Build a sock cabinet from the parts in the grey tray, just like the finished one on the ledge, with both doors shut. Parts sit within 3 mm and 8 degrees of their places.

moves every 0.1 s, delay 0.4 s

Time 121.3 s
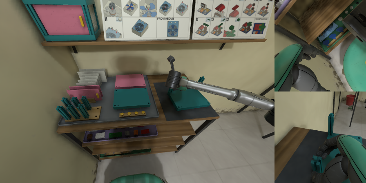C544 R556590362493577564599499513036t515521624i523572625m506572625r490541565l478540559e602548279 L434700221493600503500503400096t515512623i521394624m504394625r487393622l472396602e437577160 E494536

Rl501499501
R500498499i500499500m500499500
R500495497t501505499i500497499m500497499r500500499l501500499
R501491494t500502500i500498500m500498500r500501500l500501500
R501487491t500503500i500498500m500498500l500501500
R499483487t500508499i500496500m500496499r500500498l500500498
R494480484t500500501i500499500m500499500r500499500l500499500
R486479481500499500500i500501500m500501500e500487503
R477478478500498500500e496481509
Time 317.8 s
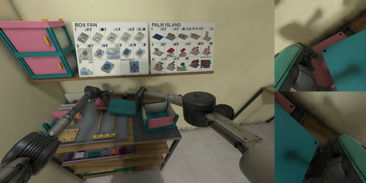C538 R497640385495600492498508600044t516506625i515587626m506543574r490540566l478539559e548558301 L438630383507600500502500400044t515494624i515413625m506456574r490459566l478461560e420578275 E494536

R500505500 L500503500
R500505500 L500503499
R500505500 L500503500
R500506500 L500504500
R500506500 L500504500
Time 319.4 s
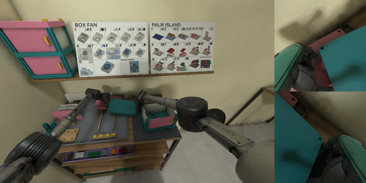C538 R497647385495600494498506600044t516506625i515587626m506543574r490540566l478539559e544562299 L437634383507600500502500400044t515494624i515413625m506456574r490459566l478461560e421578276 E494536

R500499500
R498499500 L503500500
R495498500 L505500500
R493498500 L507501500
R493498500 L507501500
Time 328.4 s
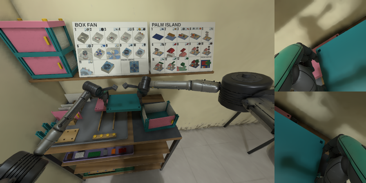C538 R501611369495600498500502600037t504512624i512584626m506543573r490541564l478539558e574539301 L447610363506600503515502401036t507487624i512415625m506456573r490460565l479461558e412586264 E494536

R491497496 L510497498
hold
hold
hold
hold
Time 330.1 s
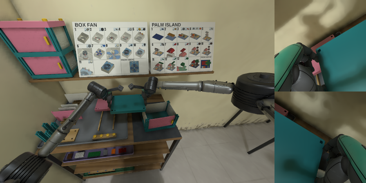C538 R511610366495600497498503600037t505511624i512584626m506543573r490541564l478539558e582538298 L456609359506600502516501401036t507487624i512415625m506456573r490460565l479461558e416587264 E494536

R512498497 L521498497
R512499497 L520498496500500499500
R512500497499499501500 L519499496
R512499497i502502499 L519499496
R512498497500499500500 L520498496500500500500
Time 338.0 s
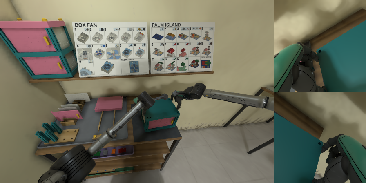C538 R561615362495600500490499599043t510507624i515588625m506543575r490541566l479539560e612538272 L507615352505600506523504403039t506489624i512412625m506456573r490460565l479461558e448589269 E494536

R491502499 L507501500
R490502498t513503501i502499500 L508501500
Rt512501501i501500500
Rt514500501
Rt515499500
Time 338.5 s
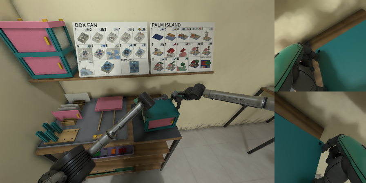C538 R561616363495600501490499599040t510509624i516586626m506543575r490540567l479539560e612539272 L507616352505600506523504403041t507490624i512412625m506456573r490460565l479461558e448589269 E494536

Rt514498500i502501500
Rt516498500i503501500
Rt516497501
Rt517497501i503502500
hold
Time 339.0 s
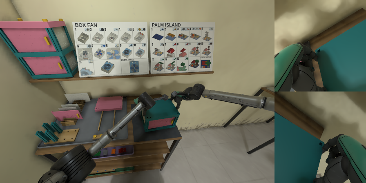C538 R561616363495600501490499599040t509509624i514586625m506543575r490540566l479539560e612539273 L507616352505600506522504403042t506491624i512412625m506456573r490460565l479461558e448589269 E494536

R493500499t518496500i504502500 L506499500
R495499499i504503500 L504498499e495497504
R498499500t518495500 L501498499e491496505
R499499500 L498497499e490497504
R502499500500500501500i501502500 L496497498e492500501
R503498500 L494498498
R504496500i498500500 L494496498
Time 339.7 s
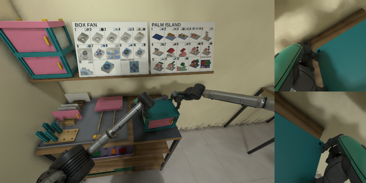C538 R561616363495600500489499599044t513506624i517587625m506543575r490540566l479539560e612539272 L507616351506600506522504402042t508492624i513412625m506456573r490460565l479461558e446588270 E494536

R504493500i497499500 L494493499
R503488500 L495489499
R502484500t504500499 L496485499t501501500i500499500m500500502r500500501l500500501
R501483500 L498484500
R499505500500500500500t497501500 L501505500
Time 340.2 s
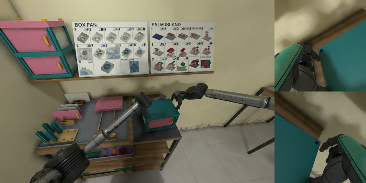C538 R564614363494600500489499599046t523505625i516588625m506543575r490540566l479539560e613538271 L504614351506600506521504402043t514493624i515413625m506456573r490460565l479461558e442588270 E494536

Rt491501500
Rt490501500
hold
Rt494502501
R501500499 L500499500
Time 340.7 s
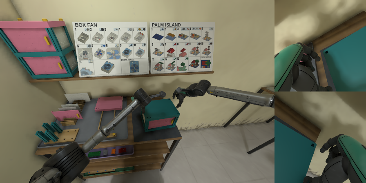C538 R564612364494600501488499599046t523504624i515588625m506543575r490540566l479539560e613538271 L504612351506600506521504402044t515494624i515413625m506456575r490460566l479461559e443588270 E494536

R500495499t499501500 L500496500
R499491499 L501493500
R497490498500499500500t501500500 L504491500500501500500
R494492496500498500500 L507492501499502500500
R490496494500497500500 L511495501498502500500e505492508
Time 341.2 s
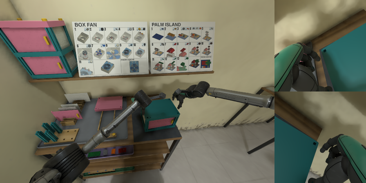C538 R564611363494600500489499599044t514507624i515588625m506543575r490540566l479539560e613538270 L504611351506600506521504402044t515494624i514413625m506456575r490460566l479461559e442588270 E494536

R488499493499497500500 L514498501497502500500e505490510
R488502492499497501500 L513501501497502500500e504490509
R490504494 L510504501498502500500e502493506
R494505496 L505505501e499495504
R497505498 L502504500e497497502
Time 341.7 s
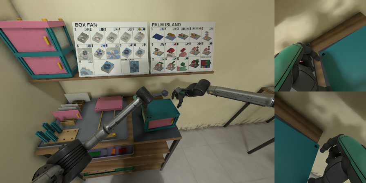C538 R560609360494600500485500599044t515506625i515588625m506543575r490540566l479539560e614537269 L509609351507600503518501402044t515494624i515413625m506456575r490460566l479461559e445584273 E494536

L500502500
R500501500
R500500500500499500500
hold
hold
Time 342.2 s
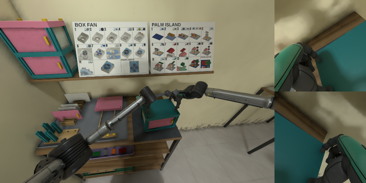C538 R558611359493600499484500599044t515506625i515588625m506543575r490540566l479539560e613538270 L511611351506600501517500401044t515494624i515413625m506456575r490460566l479461559e445582276 E494536

hold
R500501500 L500501500
R500504500 L500504500
R499506500 L500506500
R500508499 L500507500
R500508499 L500508500
R501508500 L500508500
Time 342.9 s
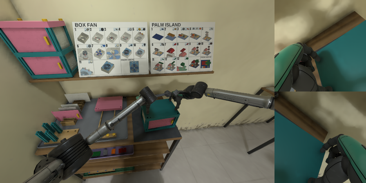C538 R558612359493600499483500599044t515506625i515588625m506543575r490540566l479539560e613538270 L511611351507600501517500401044t515494624i515413625m506456575r490460566l479461559e445582275 E494536

R502509500 L500509501
L500509501
R502509500
Li501501500
hold
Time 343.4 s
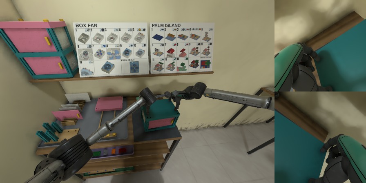C538 R557612360493600499483499599045t515506624i515588625m506543575r490540567l479539560e613538272 L512612352507600502517500401045t515494624i514412625m506456575r490460566l479461559e446583276 E494536

R503510500
hold
hold
hold
R502510499
hold
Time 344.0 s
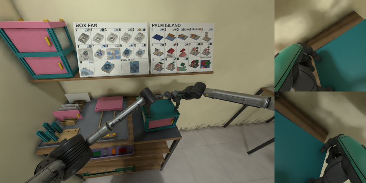C538 R557612360493600499483500598045t515506624i515588625m506543575r490540567l479539560e613538272 L512612352507600501517500401045t515494624i515412625m506456575r490460566l479461559e446583276 E494536

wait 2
R502508500 L500507501
R503505500 L499504501e494498503
R504500499500501500500 L496499500e490494506
R506495498500502500500 L491494499500500501500e488495505
R510491496500504500500i500498500 L482489496500500503500i499500500e484497502
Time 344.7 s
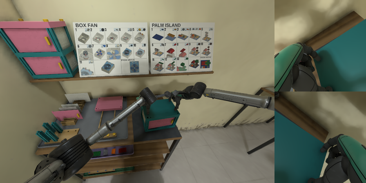C538 R557612360493600499483500598045t515506624i515588625m506543575r490540566l479539560e613538272 L512612352507600501517500401045t515494624i515412625m506456575r490460566l479461559e446583276 E494536

R514490493500505500500i500499500 L473488492499501505500
R520492489501507500500 L463490488499501506500
R523494488501509500500 L456493486499501507500
R526497487500510500500 L451494486498501508500
R526497488499510500500 L451494487498501508500
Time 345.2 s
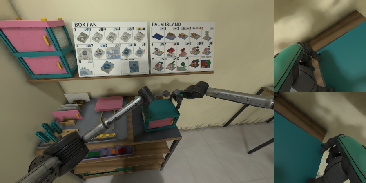C538 R560610358493600499487500599044t515506625i515587625m506543575r490540566l479539560e615537267 L506609350504600501517500401044t515494624i515413625m506456575r490460566l479461559e438581276 E494536

R526497488499509500500 L451496488498501508500
R526497488500509500500 L451497487498501508500e463496489
R525497487500509500500 L450496487498501509500e463493488
R525497487500510500500 L451497487498501509500e465493486
R526497487500510500500 L451498488498501510500e467492484
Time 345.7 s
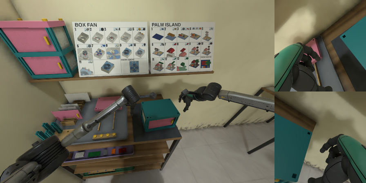C538 R574607351493600500504500600044t515506625i515587625m506543575r490540566l479539560e620537256 L480605343490600499515501401044t515494624i515412625m506456575r490460566l479461559e421582272 E494536

R526498487499509500500 L451500487498501510500
R523497489499508500500 L451500487499501510500
R519497491500507500500 L451501487499501510500
R514498493500505499500 L450501488498501510500
R509499495500503499500 L450500487498501510500
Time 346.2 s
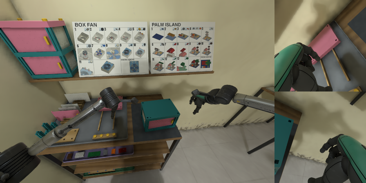C538 R586606345493600502520499598044t515506625i515587625m506543575r490540566l479539560e623536246 L457604337476597497513500401044t515494624i515412625m506456575r490460566l479461559e402579264 E494536

R504499498500502500500 L450500488499501510500
L452501488499501510500e473480476
L456500489498500509500
L462499491498500508500
L473500494499500505500
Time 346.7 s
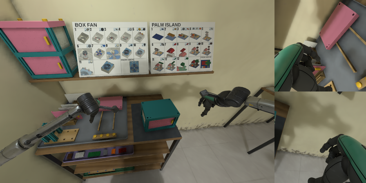C538 R594605341494600502529500596044t515506625i515587625m506543575r490540566l479539560e624536241 L428604330458591496510501401044t515494624i515412625m506456575r490460566l479461559e386572251 E494536

L483500496500500503500
L492500498500500502500
hold
hold
hold
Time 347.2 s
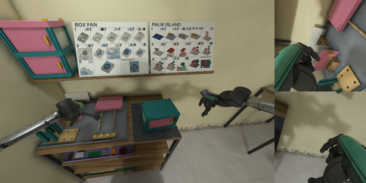C538 R594604341493600502529500596044t515506625i515587625m506543575r490540566l479539560e624535241 L410604326448585495510500400044t515494624i515412625m506456575r490460566l479461559e378564243 E494536

B502496500
B506485501
B512470501
B515460501
B516459501
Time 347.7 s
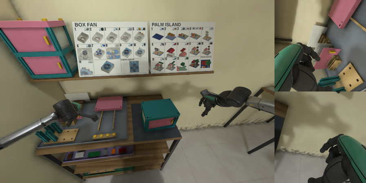C538 R594604342494600502529500596044t515506625i515587625m506543575r490540566l479539560e624536241 L410604325447585495510500400044t515494624i515412625m506456575r490460566l479461559e378564243 E494536

B513466501
B508480501
hold
hold
hold
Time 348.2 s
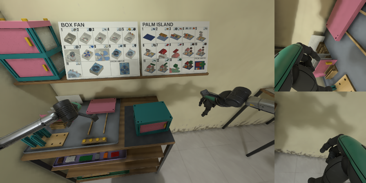C538 R593606341493600502529500596044t515506625i515587625m506543575r490540566l479539560e621535240 L409603325446584495510500400044t515494624i515412625m506456575r490460566l479461559e375564241 E494536

hold
hold
hold
hold
hold
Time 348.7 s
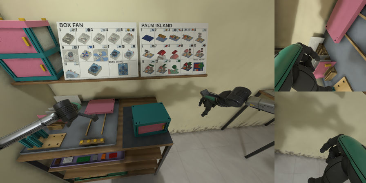C538 R594604342494600503529499596044t515506625i515587625m506543575r490540566l479539560e625536241 L410604326447585495510500401044t515494624i515412625m506456575r490460566l479461559e379564243 E494536

hold
hold
hold
Lt500503500i502496501m500500506
Lt500509500i504491501m499492527
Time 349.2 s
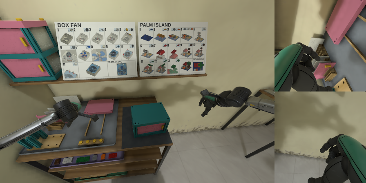C538 R594604342494600502529500596044t515506625i515587625m506543575r490540566l479539560e624536241 L410604325447585495510500400044t515494624i515412625m506456575r490460566l479461559e378564243 E494536

Lt500515500i506488501m499465546
Lt500515499i506489499m500442541
Li502492498m501448521
Lt500504499i503495499m501473503
Lm501489499
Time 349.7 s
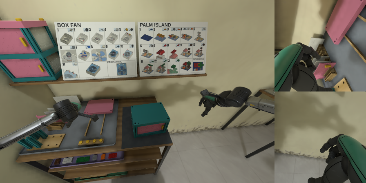C538 R594605341493600502529500596044t515506625i515587625m506543575r490540566l479539560e624535241 L410604325447584495510500400062t515503625i519403626m505448604r490460566l479461559e378564242 E494536

hold
L498500500t500497501i501507501m500505500
L491501499500500501500t500491501i500513501m500513500
L482503499500500502500t500489501i500514500m500513500
L468505499500500503500t500488500i500511500m500512500
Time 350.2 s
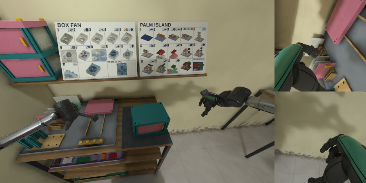C538 R594605341493600502529500596044t515506625i515587625m506543575r490540566l479539560e624535241 L410604325447584495510500400096t515512623i524394624m507394625r490460566l479461559e378564242 E494536

L457507498499500503500t500489500i500512500m500512500
L451508497499500504500t500488500i500513500m500512500
L450507497500500504500t500487500i500512500m500512500
L449508497500500504500t500488500i500512500m500512500
L449508497500500504500t500489500i500505500m500505500
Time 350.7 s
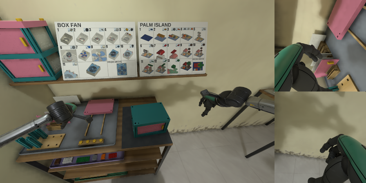C538 R594605341493600502529500596044t515506625i515587625m506543575r490540566l479539560e624535241 L397606325444582494510500401068t515497624i524414625m506413625r490460566l479461559e374559236 E494536

L452510496500501504500t500491500i500504500m500505500
L457512496500501504500t500496499i500504499m500504499
L466515497t500501500i500501500m500501500
L474518498500500501500t500501500m500500501
L479519498t501486498i499505499m500505499r500499499l500500499
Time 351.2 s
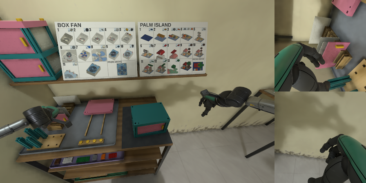C538 R594605341493600502529500596044t515506625i515587625m506543575r490540566l479539560e624535241 L371610324438578494510500400036t515479624i524428625m506427625r490460566l479461559e369549227 E494536

L484518498t500497500i500501500m500501500r500499500l500500501
L489514499i500499500r500500501
L493509500l500500501
hold
hold
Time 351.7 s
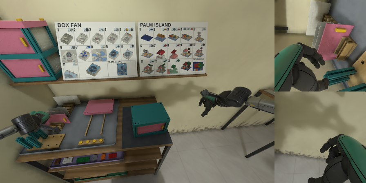C538 R594605341493600502529500596044t515506625i515587625m506543575r490540566l479539560e624535241 L357620322436577494509500400025t515472624i523433625m506432625r490459565l479461560e369548225 E494536

hold
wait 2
L499501499
L497503499
L496505499
L497505500
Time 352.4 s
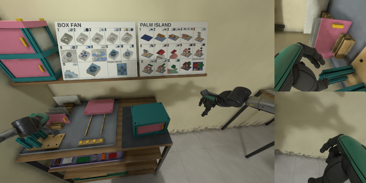C538 R594605341493600502529500596044t515506625i515587625m506543575r490540566l479539560e624535241 L356622322436577494509500400031t515476624i524430625m506430625r490460566l479461560e369549225 E494536

L497505500
L497504500
L496504499
L496504499
L496505500
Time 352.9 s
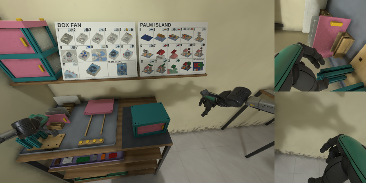C538 R594605341493600502529500596044t515506625i515587625m506543575r490540566l479539560e624535241 L354624322436577494509500400031t515476624i524430625m506430625r490460566l479461560e369550225 E494536

L497504500
L497504500
L496504499
L496504499
hold
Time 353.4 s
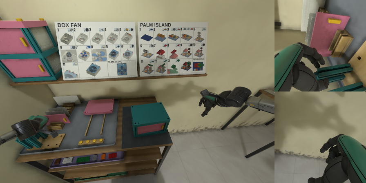C538 R594605341493600502529500596044t515506625i515587625m506543575r490540566l479539560e624535241 L352626322436577494509500400031t515476624i524430625m506430625r490460566l479461560e370551226 E494536

L500501500
hold
hold
hold
L501499500t500497500i500502500m500503500
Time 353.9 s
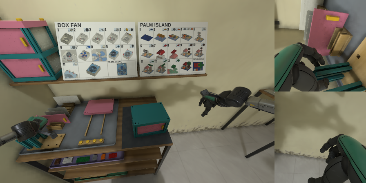C538 R594605341493600502529500596044t515506625i515587625m506543575r490540566l479539560e624535241 L351628322436577494509500400031t515476624i524430625m506430625r490460566l479461560e370551226 E494536

Lt500495500i500504500m500505500
Lt500495500m500505500
Lt500496500i500504500m500505500
Lt500496500i500504500m500505500
Li500504500m500505500
Lt500501500i500504500m500501500
Li500504500
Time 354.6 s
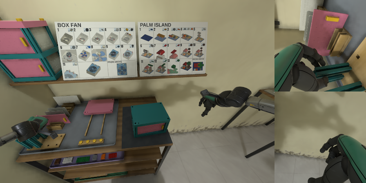C538 R594605341493600502529500596044t515506625i515587625m506543575r490540566l479539560e624535241 L351628322436577494509500400019t515470624i524435625m506436625r490460566l479461560e370551226 E494536

Lt500495499i500501500m500503499l500500499
Lt501487497i499502499m500506498r500500498l500500498
Lt502481495i499505498m499508497r500500497l500500497
Lt502482494i499507497m499509496l501500497
Li499508498m499510496r500500497
